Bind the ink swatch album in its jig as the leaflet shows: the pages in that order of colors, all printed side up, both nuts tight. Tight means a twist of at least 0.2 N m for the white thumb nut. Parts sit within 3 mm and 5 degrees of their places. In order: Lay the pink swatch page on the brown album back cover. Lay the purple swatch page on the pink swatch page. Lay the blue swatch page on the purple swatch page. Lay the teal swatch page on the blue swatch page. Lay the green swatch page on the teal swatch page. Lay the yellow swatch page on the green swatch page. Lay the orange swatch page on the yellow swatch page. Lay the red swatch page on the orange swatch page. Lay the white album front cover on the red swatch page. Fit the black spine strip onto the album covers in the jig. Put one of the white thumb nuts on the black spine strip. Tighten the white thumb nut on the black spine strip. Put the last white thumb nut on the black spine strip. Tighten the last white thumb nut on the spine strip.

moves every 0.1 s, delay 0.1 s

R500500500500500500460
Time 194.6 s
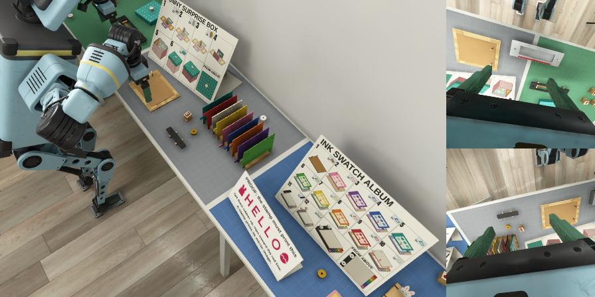C558 R426730451500600500439500579110e392692383 L385737537500600500438500579110e342702599

R502501499500500500460
R504501498499500499460 L500500500500499500500e497495500
R508502497499501497460 L501501500e496491500
R513504495498502496460 L501501500500498500500
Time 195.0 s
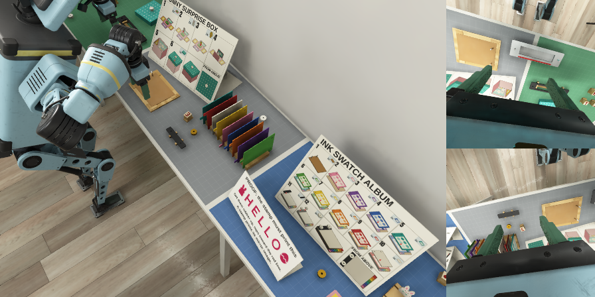C558 R427731450501600499439501579067e392692384 L385738537500600500438500578110e342701599

R519506492497502494460 L502501499499496500500e497494499
R525508490496502492473 L502503499499495500500
R530508486495503490500 L503502499499495500500
R535509483493503488500 L503503498499494500500
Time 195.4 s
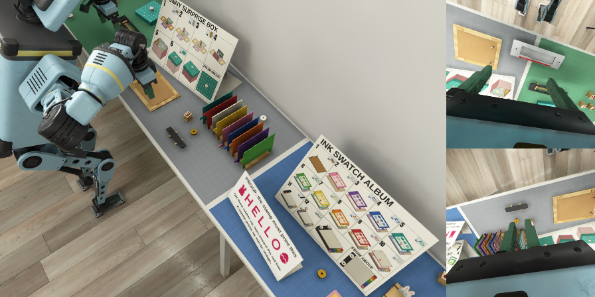C558 R436733447511599495442511581018e392693384 L385738537500600499433501575110e341699598

R539510479492503487500 L503505498499493500500
R541509477491503486500 L503505498498492500500
R542508474489502485500 L503506498498492500500
R541506473488501485500 L503506498498492501500
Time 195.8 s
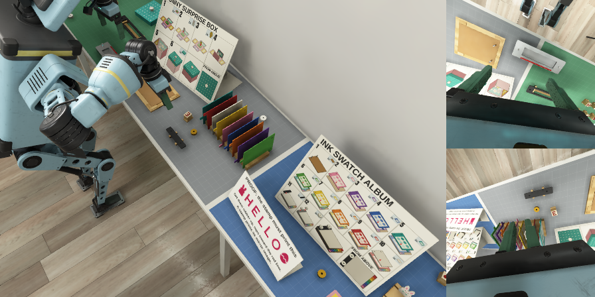C558 R453737437529594482450531581018e393693384 L387740536500600497426502567110e341700598

R539504472487501486500 L504506498499492501500
R537503471487500486500 L504505498499491500500
R535501472487499486500 L504505498498491500500
R533499473486499487500 L503506498498491500500
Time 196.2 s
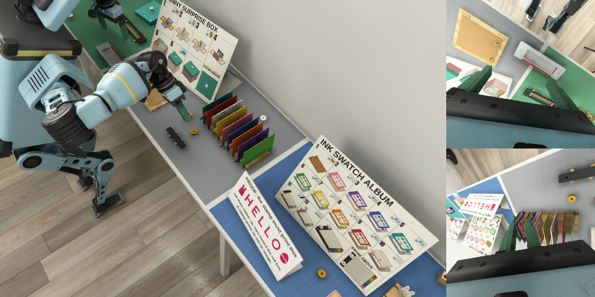C558 R469739425547581465459555573018e395692385 L388743535500600495418503557110e342701598

R530497474485498488500 L503506499498492500500
R528496475485497488500 L504506499498492500500
R526495477485497488500 L504506498499491500500
R524494479484497489500 L503506498499491500500
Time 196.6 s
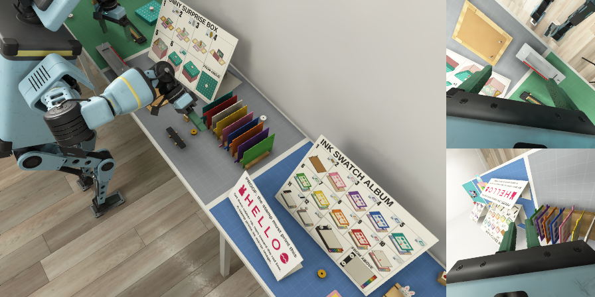C558 R482738414561563452468575558018e396691386 L390745535500600492411504546110e342702599

R522493480484496490500 L503505498498491500500
R520492482484495491500 L503506499498492500500
R519492484484495491500 L503506498498492500500
R518492486484495492500e505495506 L503506498499491500500
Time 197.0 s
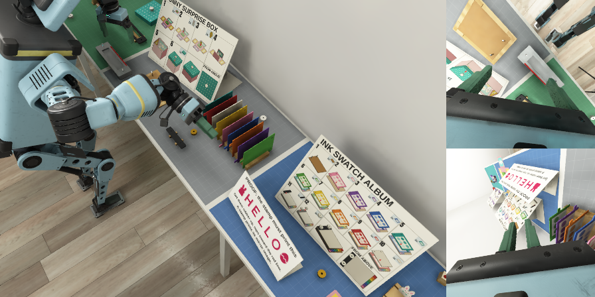C558 R491735406571541443477590536018e397690388 L391748534502599490406505534110e342703599

R516492488484495493500 L503506498499491500500
R515492491484494493500 L503507498498492500500
R514494493484493494500 L503507498498492500500
R513494495483493494500 L503507498499491500500
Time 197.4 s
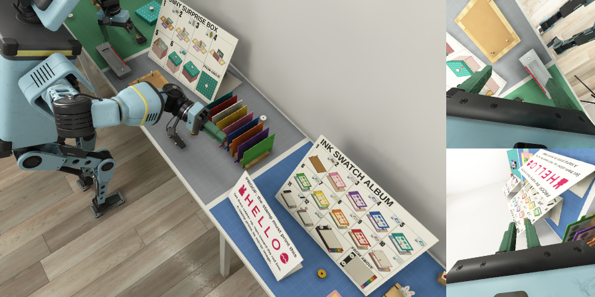C558 R499732401580519442485598512018e399689390 L393751533503599488402505521110e343704599

R511494497483494494500 L502507498499491501500
R510495499483493495500 L502507499498491501500
R508496501484493496500 L503507499498492500500
R507497503484492496500 L503507499498492500500
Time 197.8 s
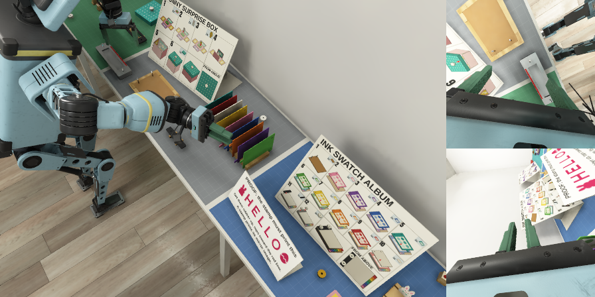C558 R503730400586499449493599486018e402689392 L394754532504599486400505508110e343705599

R507499504484492497500 L503507498498491500500
R506500505483492497500 L503507498499491500500
R505501507483492497500 L503507498499492500500
R504503509484492498500 L503507498498492500500
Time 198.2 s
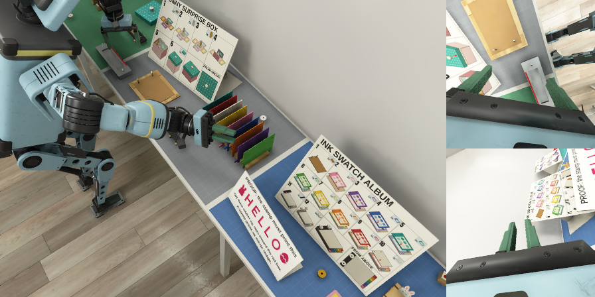C558 R506729402591483461501592462018e404689393 L395757531506599485400505495110e343707600

R503504510484492498500e508499507 L503508499498491500500
R501505511484492498500 L503508499498491500500
R500507512483491499500 L502508499499491500500
R500509512484491499500 L502508498499492500500
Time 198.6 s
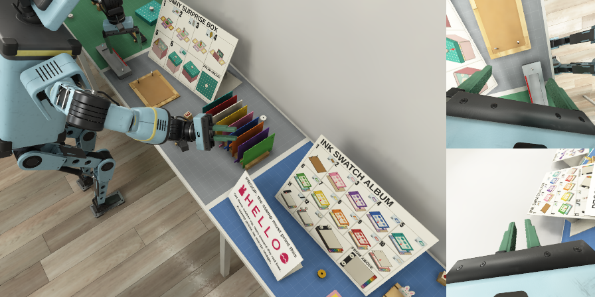C558 R507731407594473478509580441018e407689396 L396760531508598483402505482110e343708600

R499510513484491499500 L502507498498492500500
R498513513484491500500 L503508498498491500500
R497514514484491500500 L503508499498491500500
R495515514484491500500 L502508498498492500500
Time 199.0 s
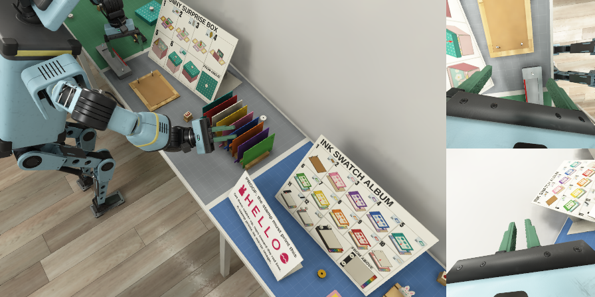C558 R506736412595470498519564425018e410690398 L397763530510598482405504469110e344709601

R493518514484490500500 L502508499499492500500
R492519514484490500500 L502508499499491500500
R491521513484490501500e509502508 L502508498498491500500
R490522513484490501500 L502509498498492501500
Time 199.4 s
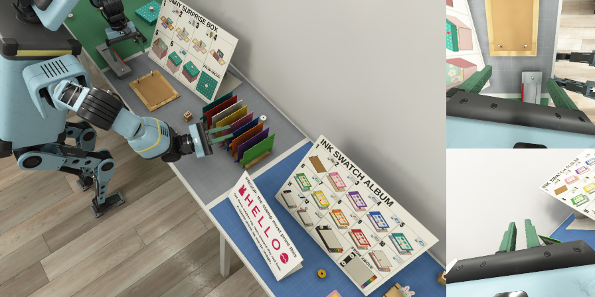C558 R503744418594472518530545416018e413692399 L398767529512597481410503457110e344710601

R489522513485490501500 L502509499498492501500
R488525512485490501500 L503509499499491500500
R486526512485490501500 L502509499499491500500
R485526511485490502500 L502509499498492500500
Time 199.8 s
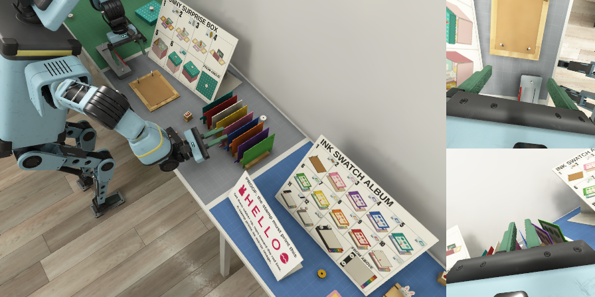C558 R498754424590480538542525413018e417694402 L399771529514597480416501446110e344712601

R485525510486490502500 L502510500499493500500
R485523508487490502500e508504507 L503511499499495500500
R486522505489492501500 L502513498499497500500
R488519504490493501500 L502514499
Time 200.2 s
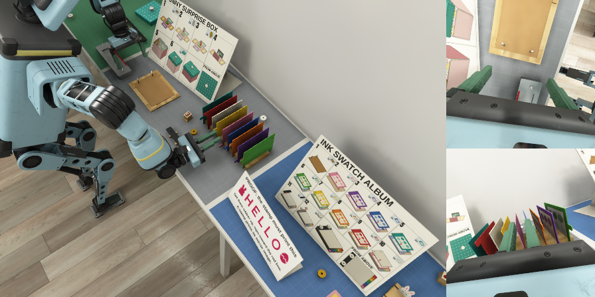C558 R492764427584491553554510416018e420696404 L400775528516597480421500439110e345714601

R490516503492494501500 L502512499
R492512502494495501500 L502509499
R494509501496497501500 L501507499
R496506501497498501500 L500505499
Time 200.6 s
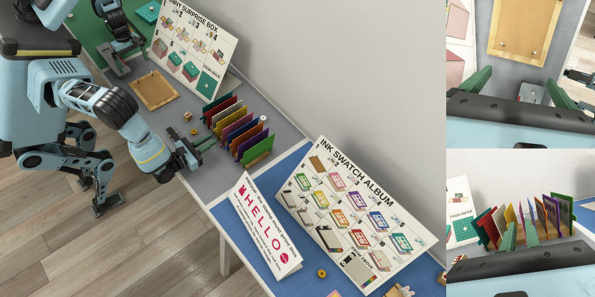C558 R488770429580498561561501420018e422698405 L401780528516597480421500438110e346716600

L500503499
hold
R500500500
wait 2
R501501501
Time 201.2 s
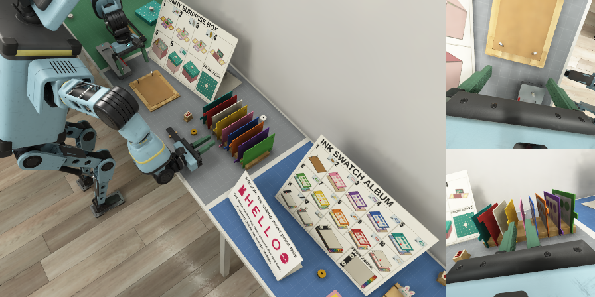C558 R487772429579500561561500421018e422698405 L401781528516597480421500438110e347717600

R502503502
R505506504
R509508507500501500500
R513508509
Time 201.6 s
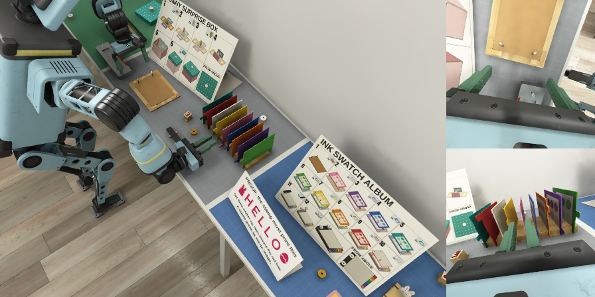C558 R489773430579500561561500421018e422700405 L401781528516597480421500438110e347717600

R515508510500501500500e505509500
R516506511
R517504513500501500500
R516503512
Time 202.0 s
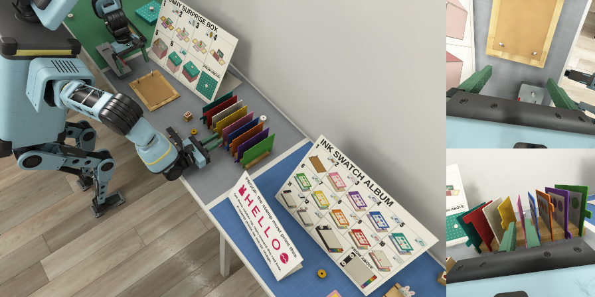C558 R495776435580500560560500420018e424704404 L401781528516597480421500438110e346717600

R514501511
R511500509
R508500506
R504500503
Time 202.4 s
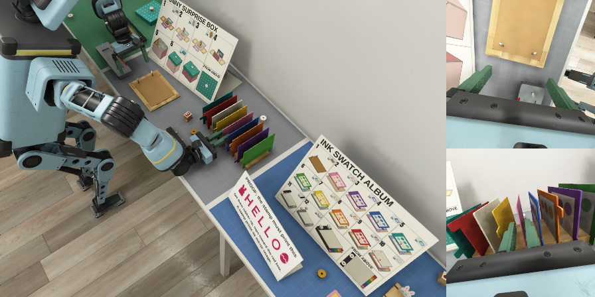C558 R501777439580500560560500420018e425707403 L401781528516597480421500438110e347717600

hold
R500500500
hold
R500500500499500500482
hold
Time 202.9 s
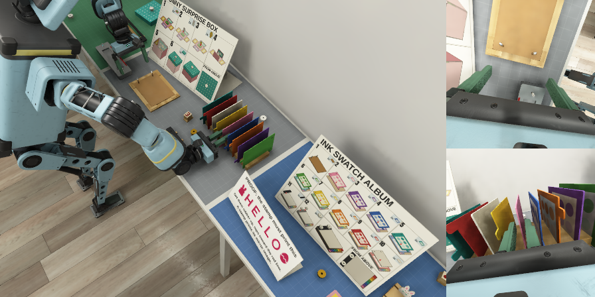C558 R501777440580500560560500420018e425707403 L401781528516597480421500438110e347717600

R500500500500500500500
hold
hold
hold
R500496500
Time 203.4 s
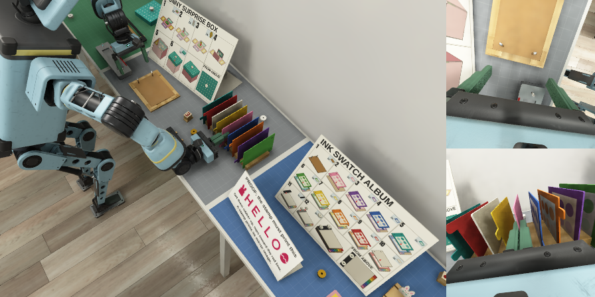C558 R501777440580500560560500420001e425707404 L401781528516597480421500438110e347717600

R500491499
R500483500e498484509
R499476499
R496467497
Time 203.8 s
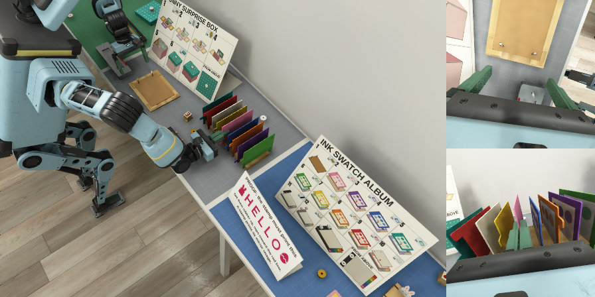C558 R501772439580501560560500420001e425703405 L401781528516597480421500438110e347717600

R492460494
R487457491e485461513
R485456489
R483457491502498501500
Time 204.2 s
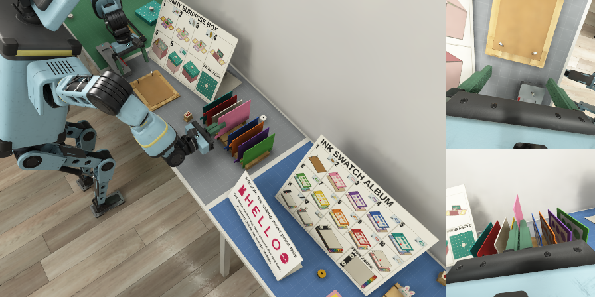C558 R497755436580500560560500420001e419688410 L401781528516597480421500438110e347717600

R482464496504496503500e472474496
R481476504507493505500e473485486
R480490511509490507500e481496483 L500499500
R481497515510488509500
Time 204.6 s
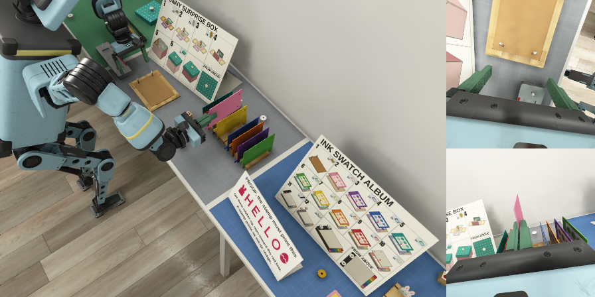C558 R489742436575500566565509425001e408677410 L401781528516597480421500438110e347717600

R483499517509488510500
R482500517509488510500
R482499516509488510500
R483500515508488511500
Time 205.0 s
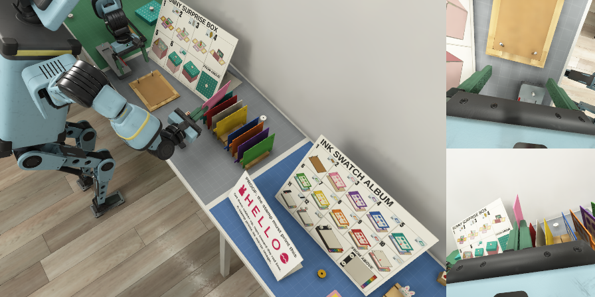C558 R481741443563500578574529440001e406676407 L401781528516597480421500438110e346717600

R483501516508488511500
R482502516507488511500
R482502516507488512500
R483502515506488512500
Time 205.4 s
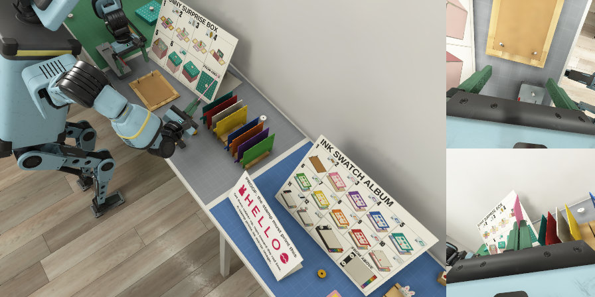C558 R474742450548500588577548458001e406677407 L401781528516597480421500438110e346717600

R483503515506488512500e506501505
R483503516505488512500
R483504516504488512500
R483504516504488513500e503504498
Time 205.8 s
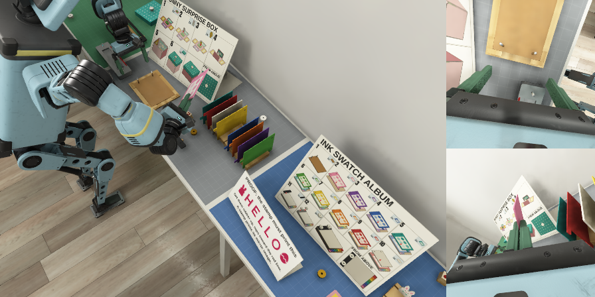C558 R466743456532500595572564476001e408677409 L401781528516597480421500438110e346717600

R484504516503488513500e501507493
R484504515503488513500
R484504515502488513500
R484505516501488513500
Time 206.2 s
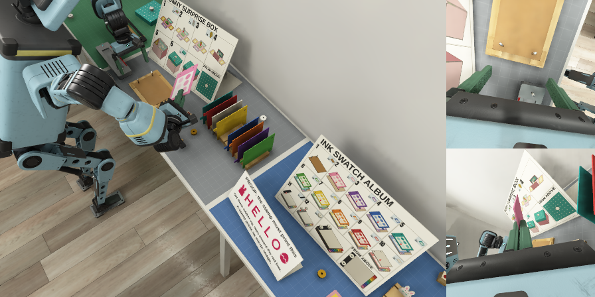C558 R459745463514500599561579491001e410679408 L401781528516597480421500438110e347717600

R484506516500488512500
R483506515500488513500
R484507515499487513500
R484507516498487513500e509505506
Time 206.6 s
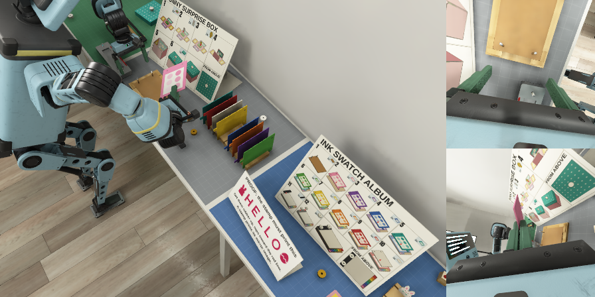C558 R452747470496501600546589501001e413681411 L401781528516597480421500438110e346717600

R484507516497488512500e507506501
R484508516496488512500
R484510516494487512500
R484510517493487511500
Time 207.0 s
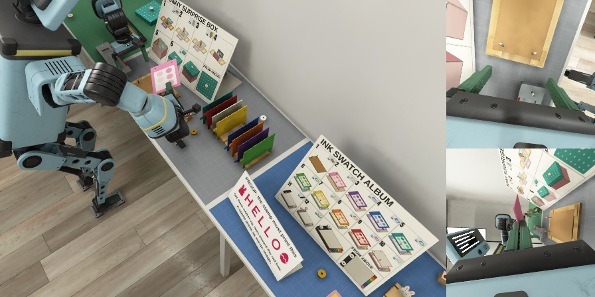C558 R445751477477503597528596503001e417683413 L401781528516597480421500438110e346717600

R484510518493487510500e509505511
R483512519493487510500e509509506
R483515519492488509500
R482518522490487506500e514506520
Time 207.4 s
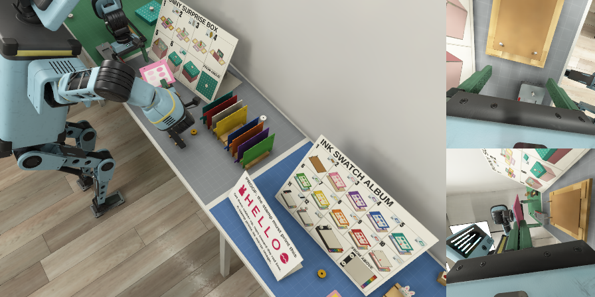C558 R438756485458508590513599497001e422686419 L401781528516597480421500438110e347717600

R483521525490486504500e514510518
R485525526492489501500
R487530525494492498500
R491528521496496497500
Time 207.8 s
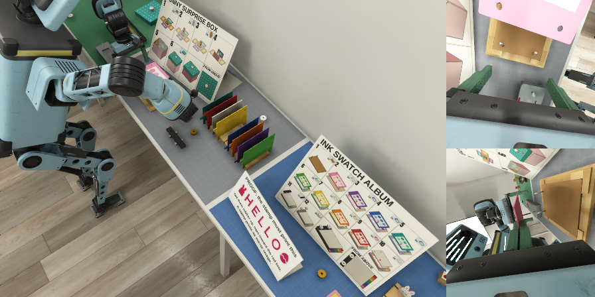C558 R431766495443517580510598486001e428690427 L401781528516597480421500438110e347718600

R495524516
R498517509
R500511504
R500505502
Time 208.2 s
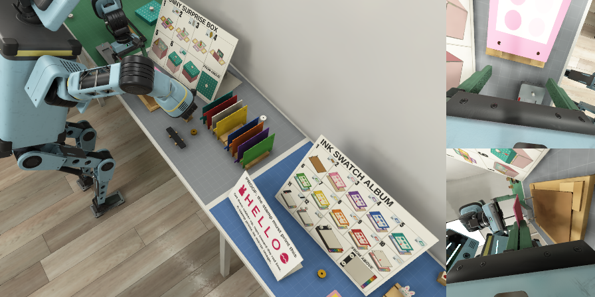C558 R429775501441521578512598483001e433696434 L401781528516597480421500438110e346717600

hold
R500500500
hold
hold
R500502499
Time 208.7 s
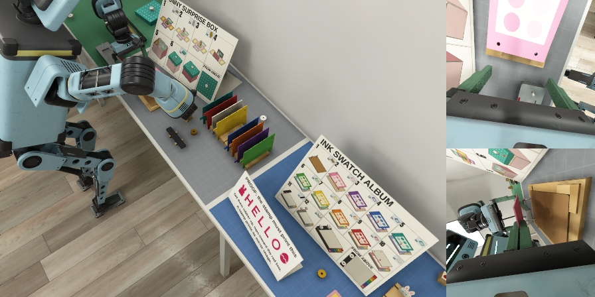C558 R429776502441521578512598483001e434697434 L401781528516597480421500438110e346717600

R500503498
R501504498
R501503499
R501502500500499500500
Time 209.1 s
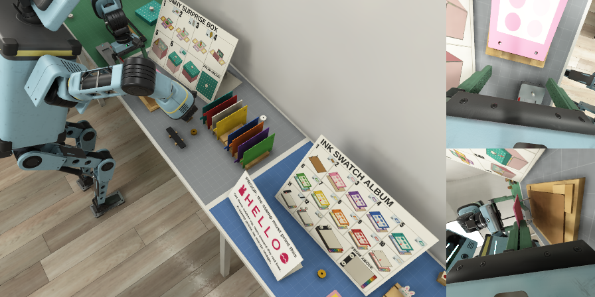C558 R430777501441521578512598483001e434697434 L401781528516597480421500438110e346717600

R500501500
hold
hold
R500501500
R500502500500501500500
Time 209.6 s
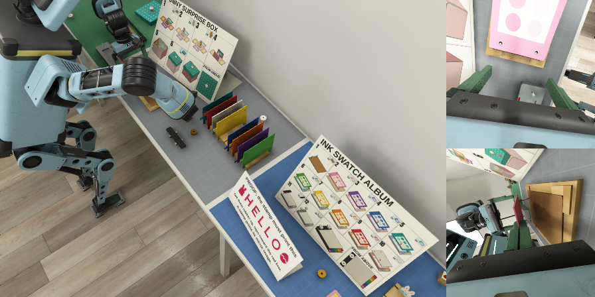C558 R430777501441521578513598483001e434698435 L401781528516597480421500438110e346717600

R500504500
R500505500
R500505500
R500505500
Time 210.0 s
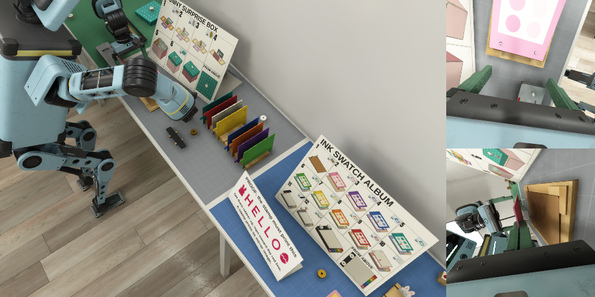C558 R429779501441521578512598483001e435699434 L401781528516597480421500438110e346717600

R500506500
R500505500
R500503500
hold
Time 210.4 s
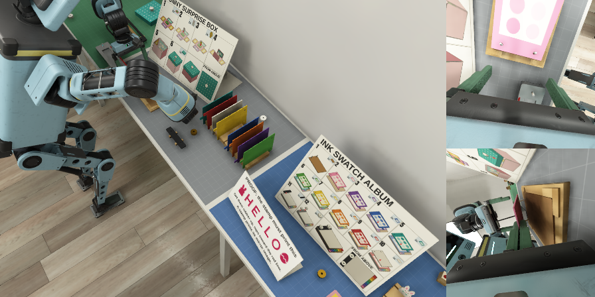C558 R429781501441521578512598483001e436701435 L401781528516597480421500438110e346717600

hold
hold
R500500500500500500540
R500500500500500500540
R500500500500500500540
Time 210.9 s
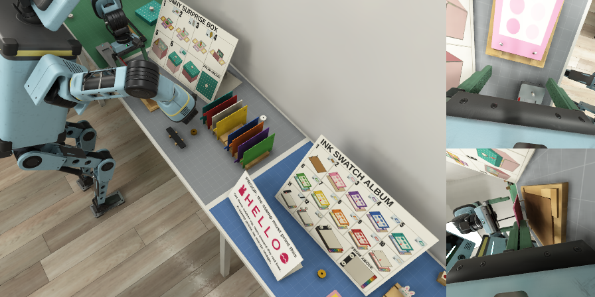C558 R429782501441521578513598483002e436701435 L401781528516597480421500438110e346717600

R500500500500500500527
hold
hold
R501500499499501500500
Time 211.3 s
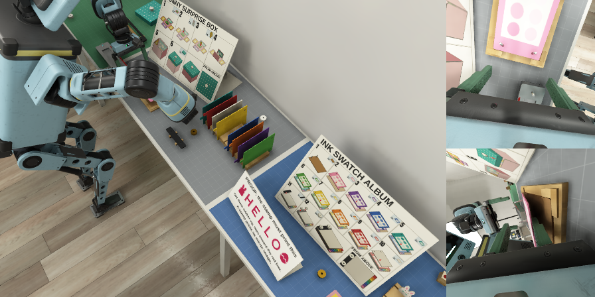C558 R429782501441521578513598483044e436701435 L401781528516597480421500438110e346717600

R501500497498502499500
R502500495496504497500
R504500492493505495500
R506500490492506495500
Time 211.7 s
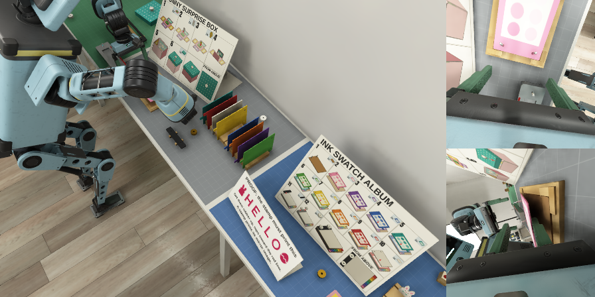C558 R430782500444524579514597480044e435699434 L401781528516597480421500438110e346717600

R507500488492507495500e490485487
R507500488494506496500e490490483
R506500490496503497500e493495485
R504501494
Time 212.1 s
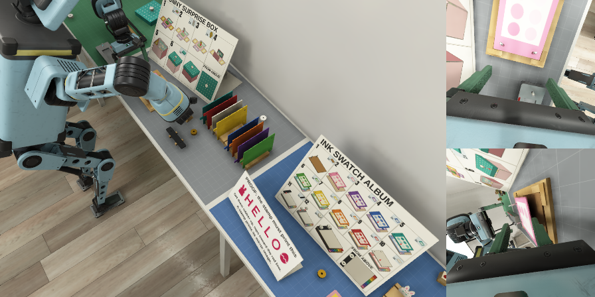C558 R433781495454537581518593468044e431692429 L401781528516597480421500438110e346717600

R502499498499501500500
hold
hold
hold
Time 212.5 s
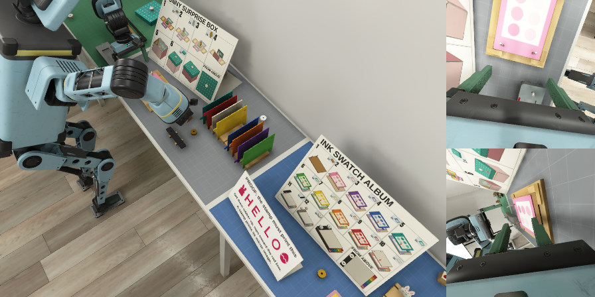C558 R434781494456539581518592466044e430692427 L401781528516597480421500438110e346717600

R500497497500502499475
R501493493501506499500
R501489491501509498500
R503487488501510498500
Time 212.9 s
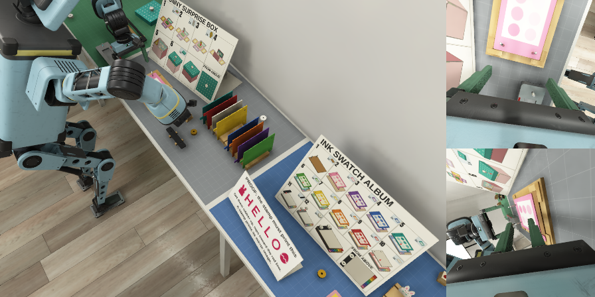C558 R434780492461539583517592465022e428690424 L401781528516597480421500438110e346717600

R508485479502512495500
R514484471504513492500
R518485466505512490500
R521487465505511489500
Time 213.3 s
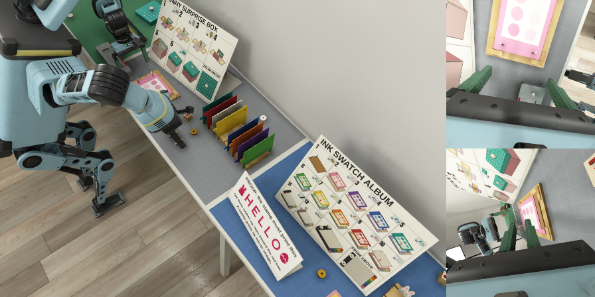C558 R438773482480538590520592466019e419685414 L401781528516597479421500438110e346717600

R523490466504510487500
R524493466504509485500
R524494466504508485500
R524495466503507484500
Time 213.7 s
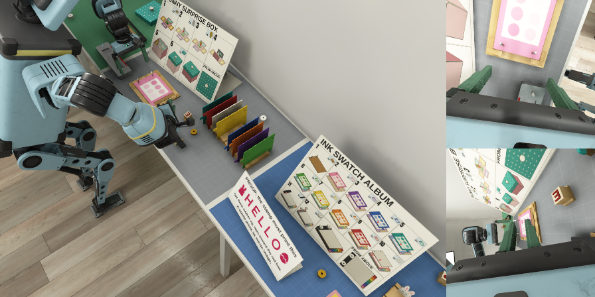C558 R448769467501534594533589468019e411684404 L401781528516597479421500438110e346717600

R524496467503506483500
R523497469502506483500
R523498470502507484500
R522499472501507484500e493513483
